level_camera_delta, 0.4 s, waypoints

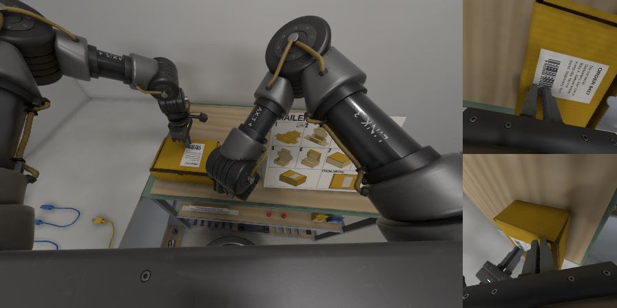R -66 494 284, -43 70 57, -5 61 -79, 3. L -182 500 412, 0 100 0, -10 0 -99, 11. Base. Head -1 54. Camera 606, 0 81 58, 100 0 0

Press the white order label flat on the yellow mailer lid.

R499502501499500500504 L505496500500500499501
